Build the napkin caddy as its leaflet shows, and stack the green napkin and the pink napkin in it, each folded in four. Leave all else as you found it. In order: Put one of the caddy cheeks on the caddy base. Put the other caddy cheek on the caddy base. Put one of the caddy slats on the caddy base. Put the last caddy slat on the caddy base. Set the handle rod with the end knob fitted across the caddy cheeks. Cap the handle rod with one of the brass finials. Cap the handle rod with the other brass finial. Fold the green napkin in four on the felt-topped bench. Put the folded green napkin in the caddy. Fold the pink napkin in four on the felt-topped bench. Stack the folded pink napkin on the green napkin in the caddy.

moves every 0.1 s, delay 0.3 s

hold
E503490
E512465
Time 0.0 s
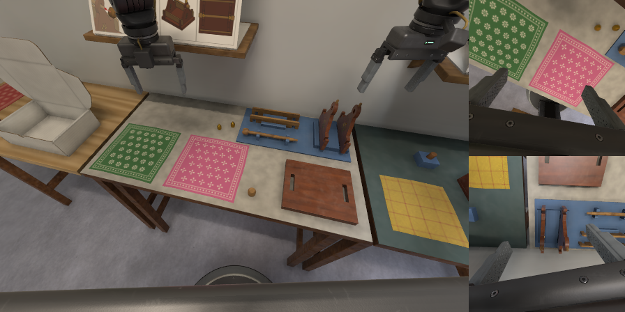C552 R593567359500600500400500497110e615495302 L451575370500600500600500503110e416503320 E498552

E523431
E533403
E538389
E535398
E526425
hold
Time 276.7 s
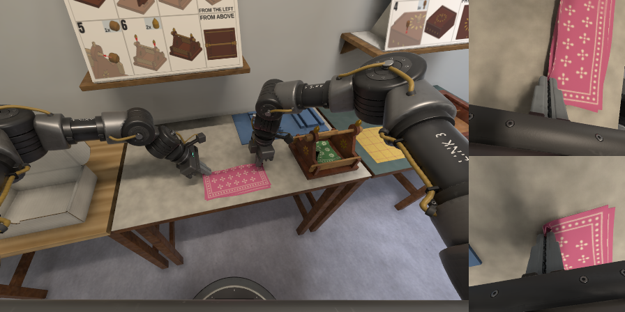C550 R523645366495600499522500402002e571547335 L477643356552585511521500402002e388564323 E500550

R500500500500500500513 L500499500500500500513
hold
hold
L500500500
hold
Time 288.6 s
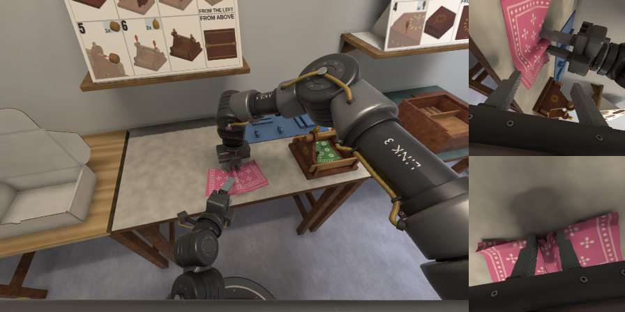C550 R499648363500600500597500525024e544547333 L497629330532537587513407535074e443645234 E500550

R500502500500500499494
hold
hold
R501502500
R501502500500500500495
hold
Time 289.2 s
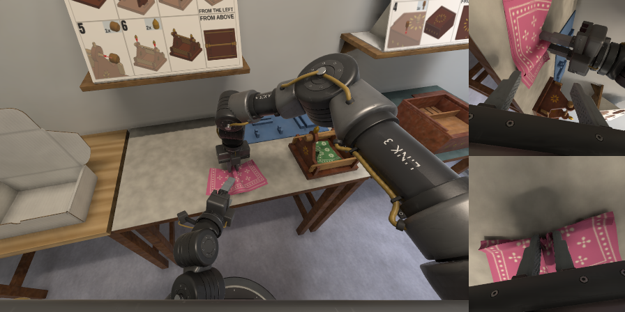C550 R499648363500600500597500524018e543547333 L497629330532537587513407535074e443645234 E500550

hold
hold
R501502500500500500495
hold
hold
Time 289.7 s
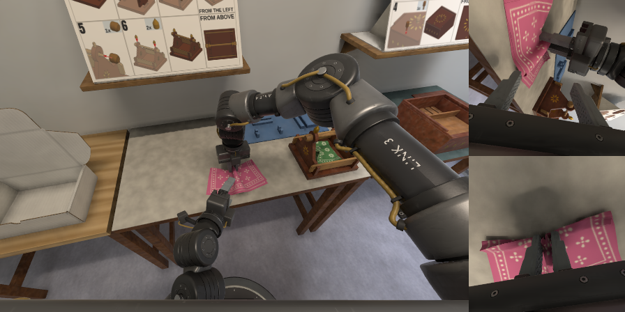C550 R499648363500600500597500525014e544547333 L497629330532537587513407535074e443645234 E500550

hold
R501502500500500500497
hold
hold
hold
hold
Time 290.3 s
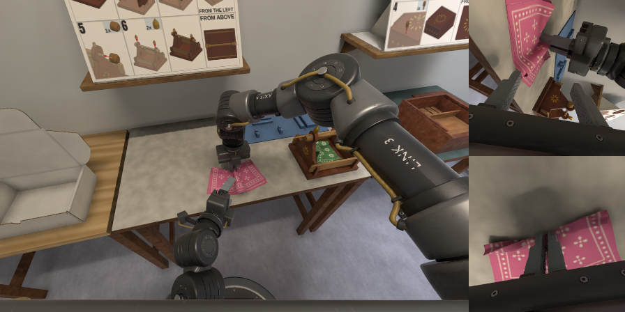C550 R499648363500600500597500525006e544547333 L497629330532537587513407535074e444645234 E500550

R501502500499500499490
hold
hold
hold
hold
hold
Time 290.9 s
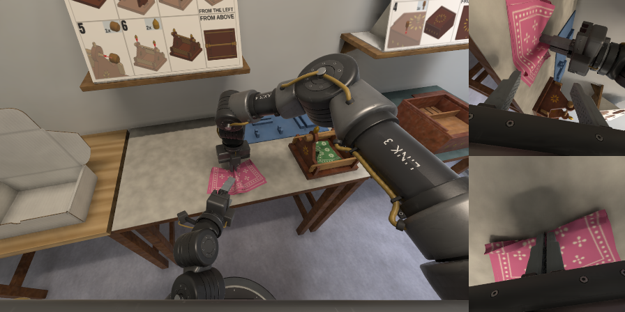C550 R499648363500600500597500524003e544547333 L497629330532537587513407535074e443645234 E500550

hold
R501498500
R501494499
R500489499
R500485498
R500483498
R500483498
R500484498500500500500
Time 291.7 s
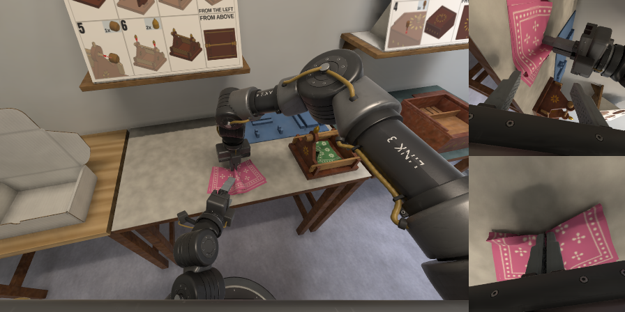C550 R499645362500600500597500525003e544545333 L497629330532537587513407535074e443645233 E500550

R499484499
R500483500
R500482500
R501482500
R500484499
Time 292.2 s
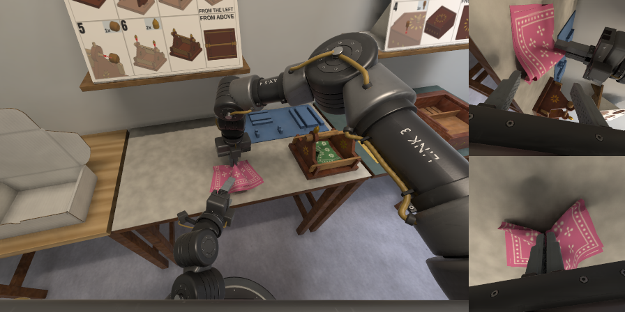C550 R499637361500600500597500525003e546539333 L497629330532537587513407535074e443645233 E500550

R500486499
R500490498
R501494498
hold
hold
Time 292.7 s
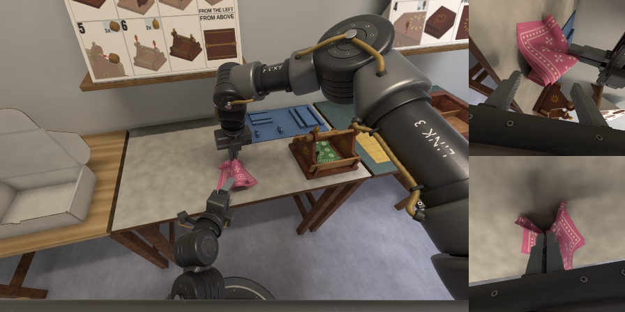C550 R499629361500600500597500525003e547533332 L497629330532537587513407535074e443645233 E500550

hold
hold
L503500502
L507499504500500500497
L511500505500500500507
L512500506
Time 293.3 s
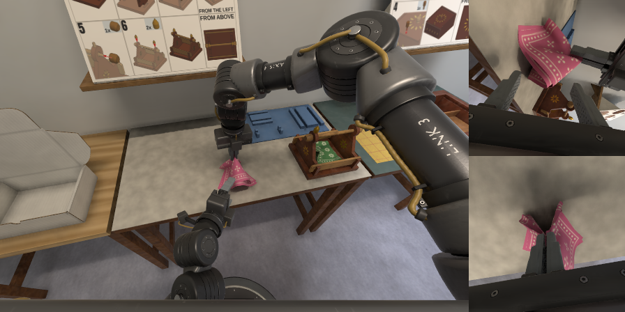C550 R499628361500600500597500525003e548532332 L497629330532537587513407535074e444645233 E500550

L511500507501500500500
L510499509502500499500
L507500510503500499500
L505500510504500499500
L504501510504500498500
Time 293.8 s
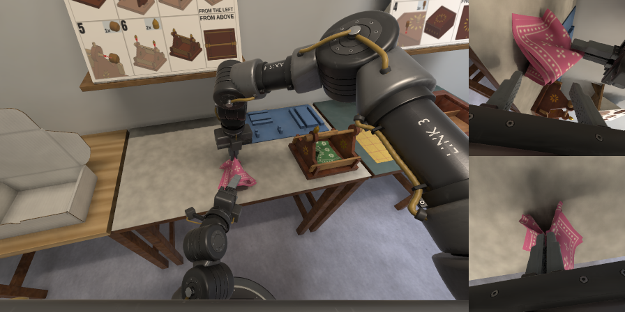C550 R499628361500600500597500525003e547532332 L502629333532537587513407535071e448645236 E500550

L504501510505501498500
L503501511505501498500
L503501511505500499500
L503501510504500499500
R500500500 L503501508503500499500
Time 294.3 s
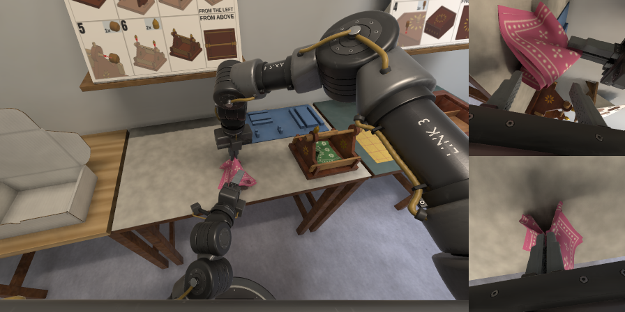C550 R499628361500600500597500525003e548532332 L505630339533530590510405528071e443645242 E500550

L502501505
hold
hold
hold
L500498500501500499491
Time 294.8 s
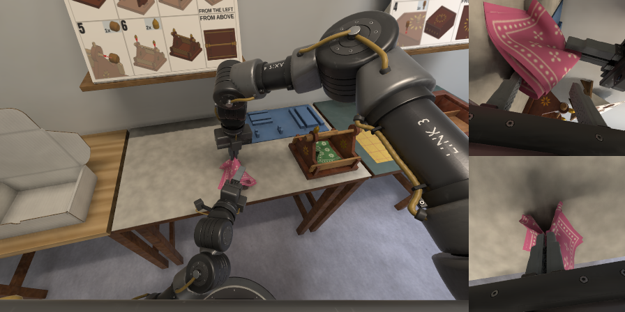C550 R499628361500600500597500525003e547532332 L506630343533525591508403523071e440645246 E500550

L500496500502500499482
L500496500503500499500
L500496499503500499475
L500497499503500499500
L500497499503500499491
L500497500503500499500e495500503
L500496499502500499491e496500503
